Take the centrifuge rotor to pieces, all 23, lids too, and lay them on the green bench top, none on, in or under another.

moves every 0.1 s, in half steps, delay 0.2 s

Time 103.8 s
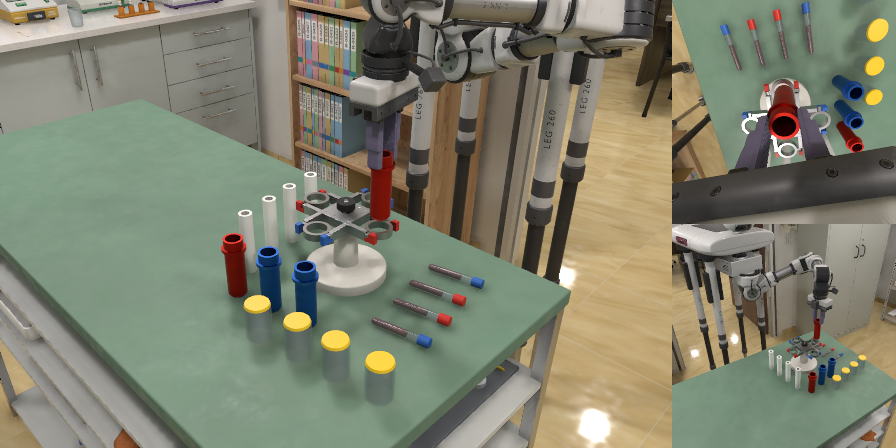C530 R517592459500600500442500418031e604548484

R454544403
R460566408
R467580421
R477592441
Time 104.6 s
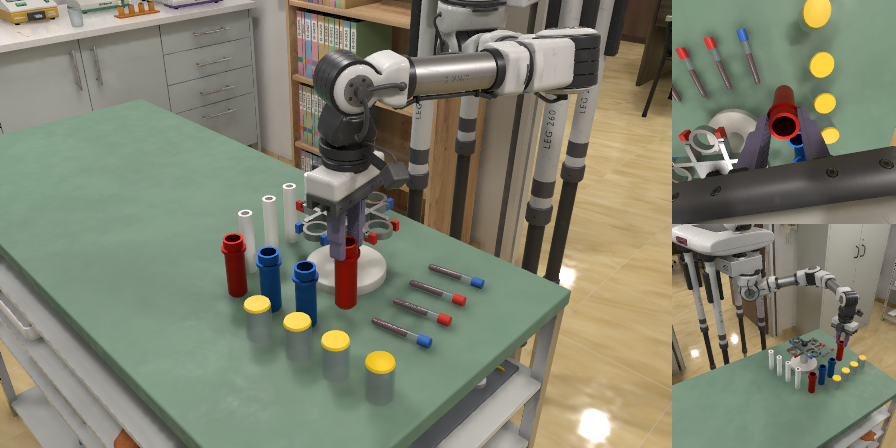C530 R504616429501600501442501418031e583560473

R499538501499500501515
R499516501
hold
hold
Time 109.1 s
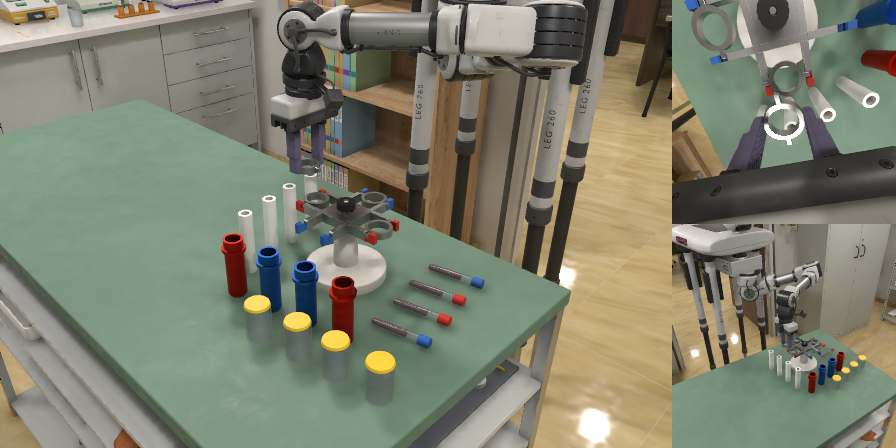C530 R487611495500600499433499426042e575551474

R482536603
R483548601
R483560599
R486570593
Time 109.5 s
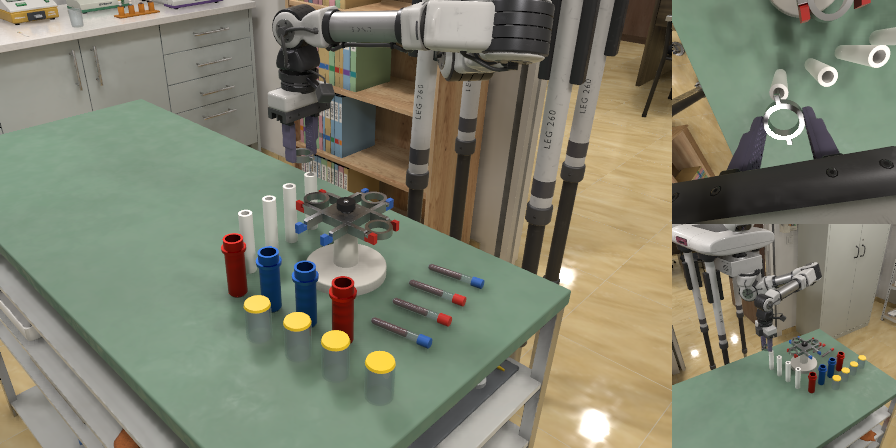C530 R484617518500600499433500426042e563550474

R487584579
R489596561
R491596537
R495586518
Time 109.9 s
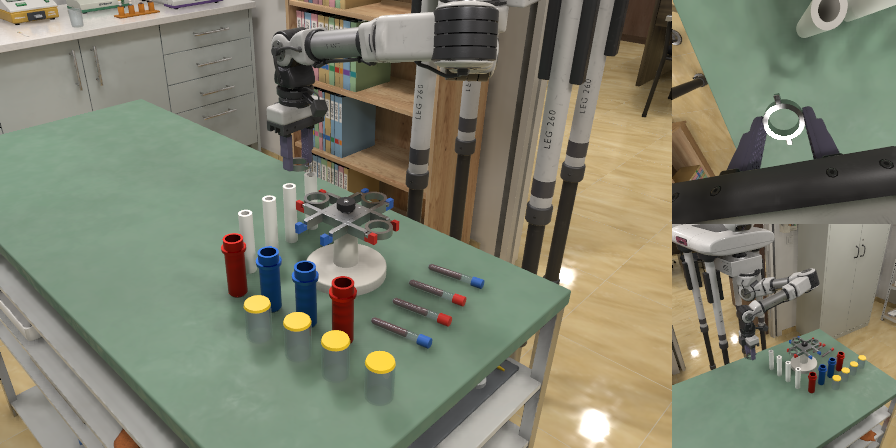C530 R480632537500600499433500426042e544553476

R500558506
R501532501500500500514
R500512500500500500508
hold
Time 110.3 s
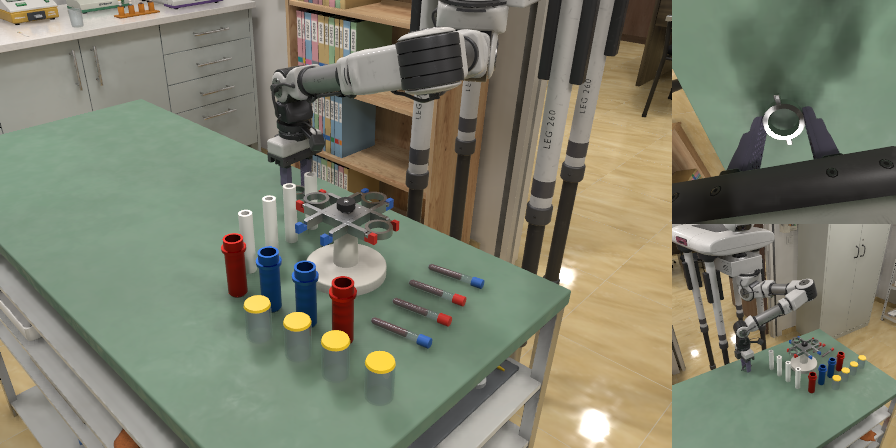C530 R479650542500600500433500426042e535562477

hold
hold
hold
hold
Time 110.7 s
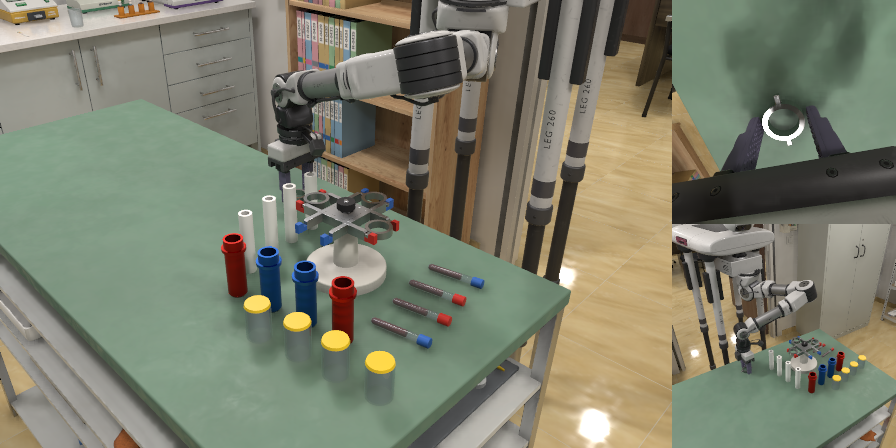C530 R479651542500600500433500426050e534563477

hold
R501480499
R504458496
R507432487
R513418476
R522414462
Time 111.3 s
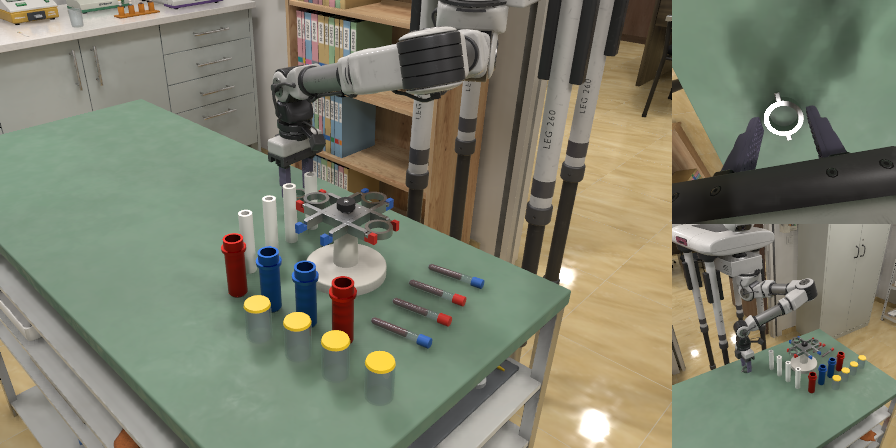C530 R480647542500600500433500426050e536560476

R532420447
R541430436
R549440429e608506486
R553452422e612532485
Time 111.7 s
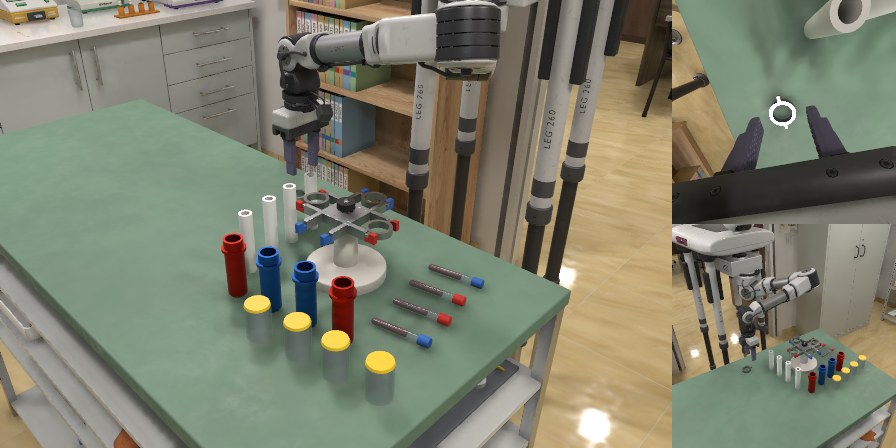C530 R484630534500600500433500426050e550551475

R556462417e612532493
R557472418
R560478421
R559484419
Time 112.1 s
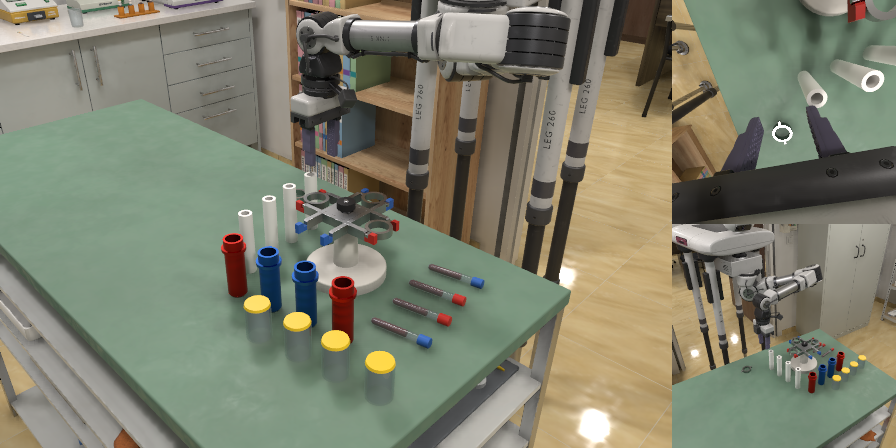C530 R495619518500600500433500426050e573554473

R557490415
R555502412
R553510414e571504529
R541518430e553500524
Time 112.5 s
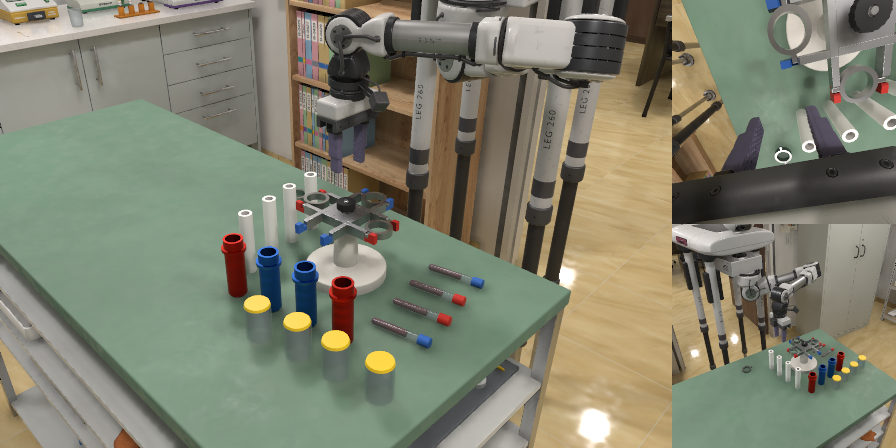C530 R507615501500600500433500426050e594557477

R530520450e534508515
R515516475
R506506492
hold
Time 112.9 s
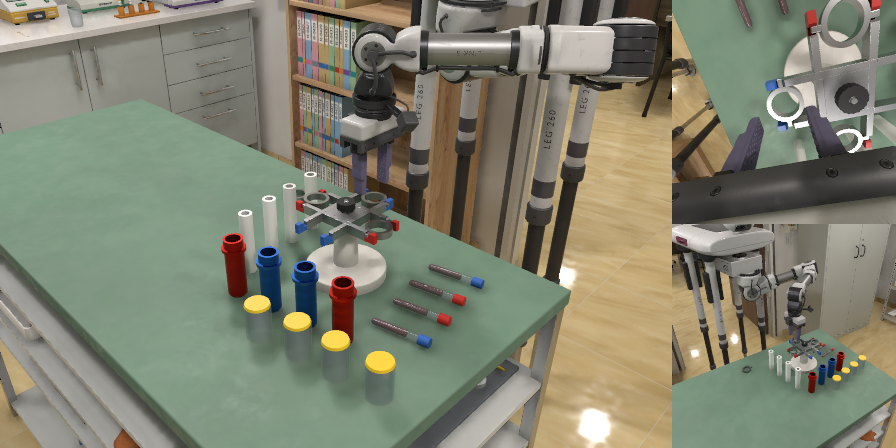C530 R516618487500600500433500426050e606559481

hold
R499516499
R497532497500502500487
R499528499
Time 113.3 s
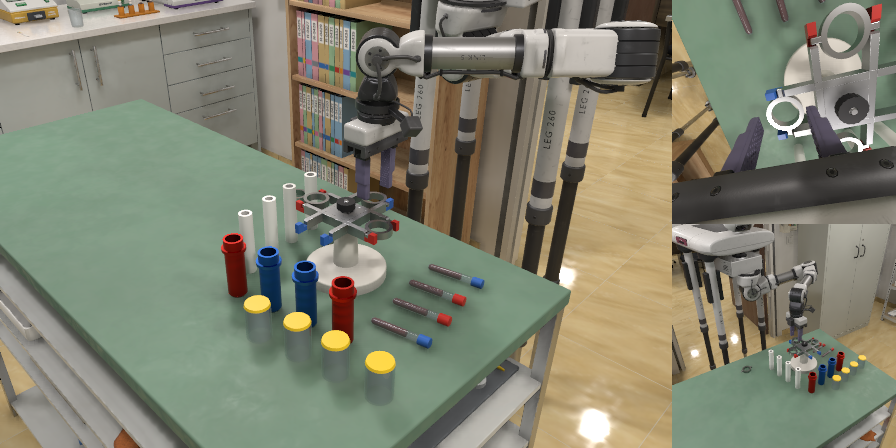C530 R517619486500600500433500426050e607560482

R500514500500500500500
hold
hold
hold
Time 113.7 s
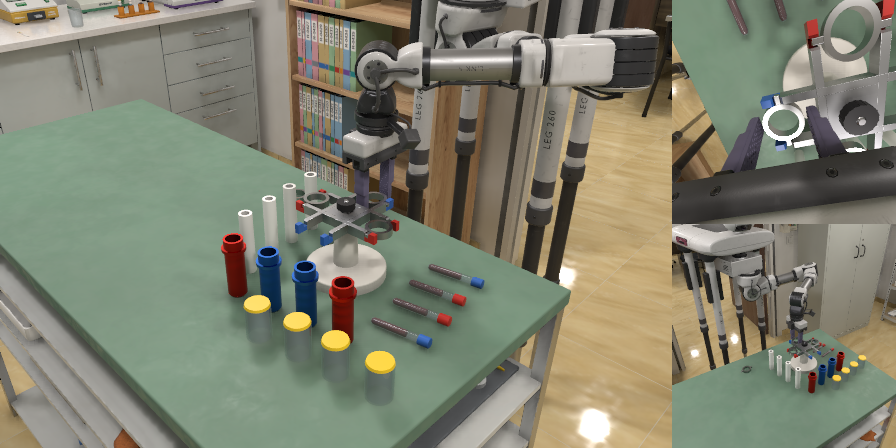C530 R516624485500600500432500426050e607562481

hold
R500500500500500500494
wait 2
R500478500
R497458500
R476446515500506500500
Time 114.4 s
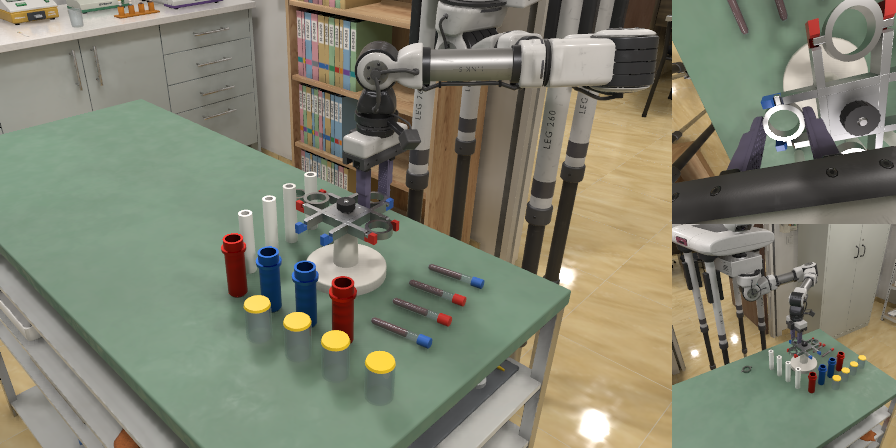C530 R517624485500600500432500426042e607562481

R450446534500512500500
R426454553500516500500
R416466563500518500500
R411482568500520500500
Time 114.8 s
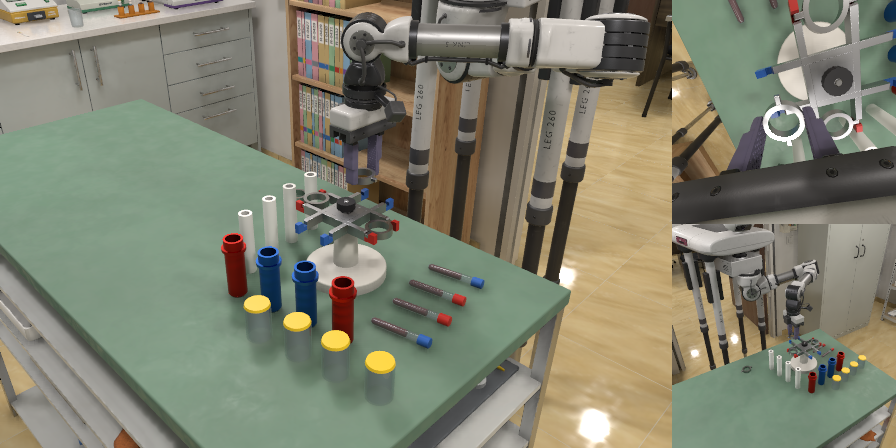C530 R510613490500600500428500430042e602557480

R409494570500520500500
R409506570500518500500
R412516570501518501500
R420536567501518501500
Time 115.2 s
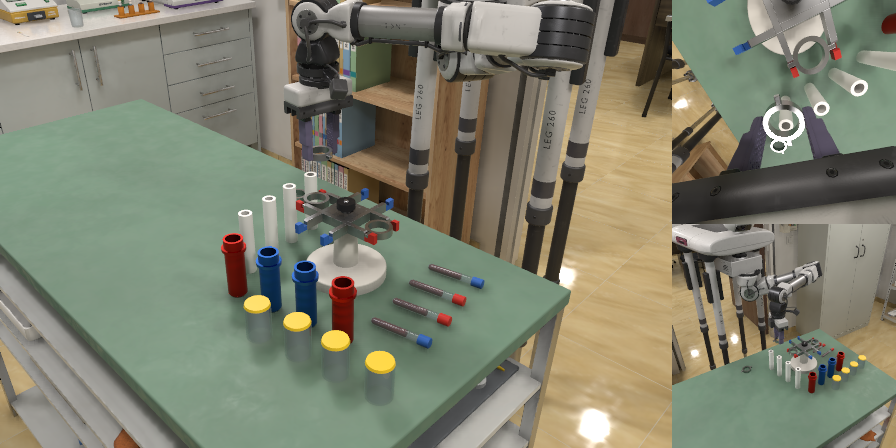C530 R491610504501600500419501441042e579552475

R430554563501518501500
R439572552500518503500
R447586540499520501500
R457598527500520500500
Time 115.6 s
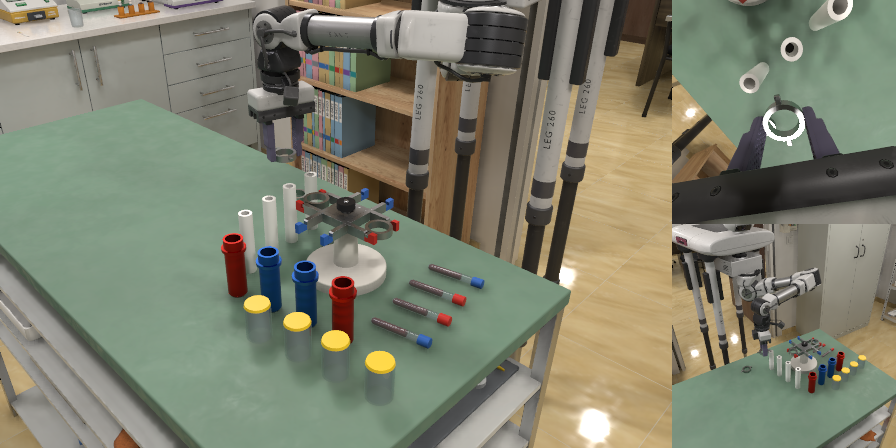C530 R475618518501600500412501452042e556554474

R468606519501518501500
R484604509501516501500
R496594504499514501500
R501564501499508501500
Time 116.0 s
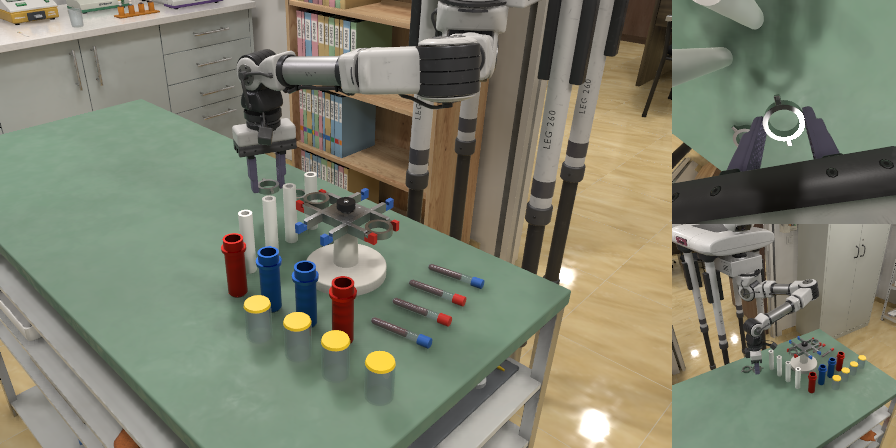C530 R466639524501600500407501464042e541563474

R504536502500504500515
R504514499500500500508
hold
hold
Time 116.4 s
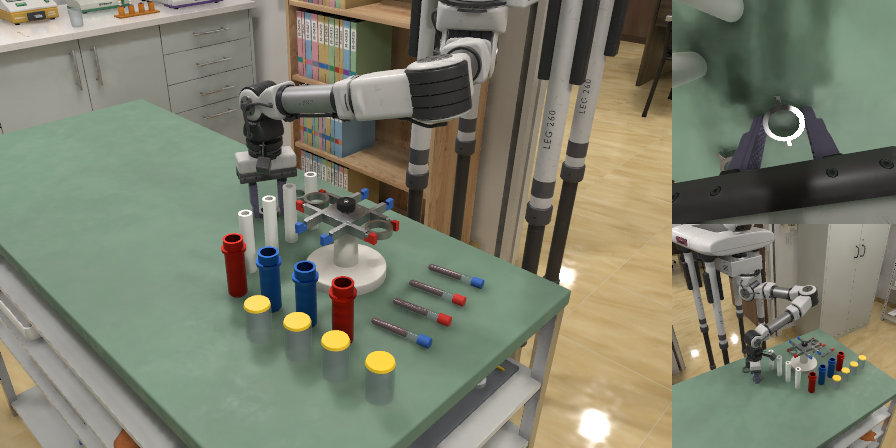C530 R467651524501600500405500469042e538571474

hold
hold
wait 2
R501476499500508500500
R504448496500516500500
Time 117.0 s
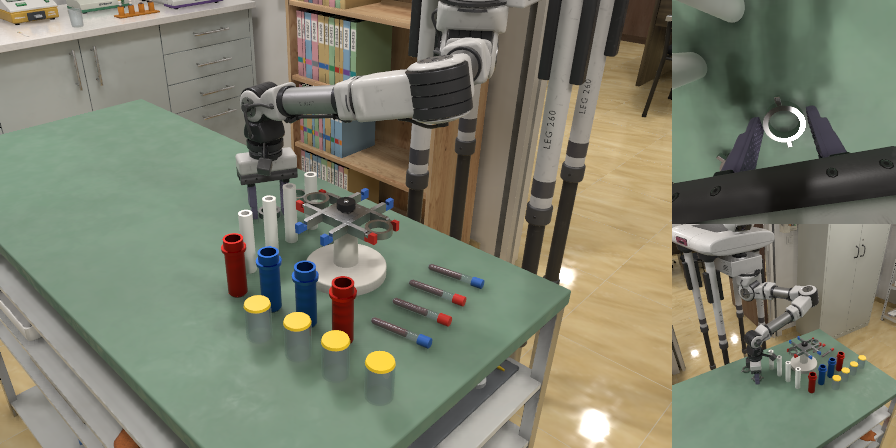C530 R467651524500600499405500469050e539571474

R507420490500522500500
R512402483500528500500
R522396468500530500500
R534402454501532499500
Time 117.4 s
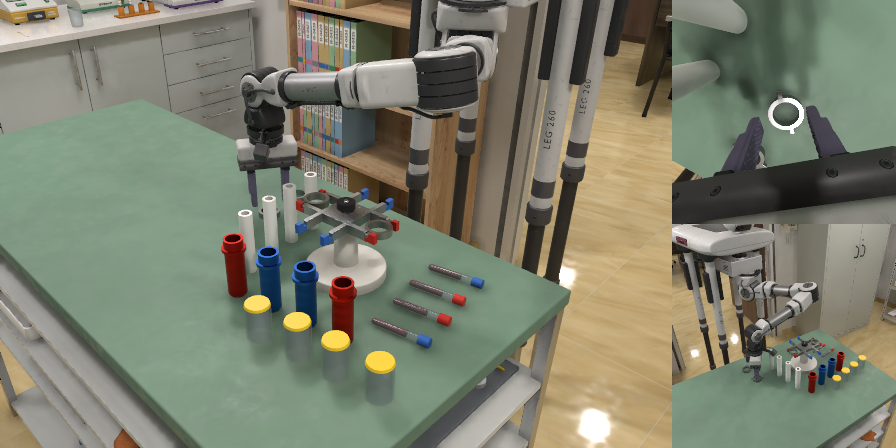C530 R467642523500600499402500478050e541566474

R544414439501532499500
R551426429500532500500
R560442424500532500500
R569454421499532499500
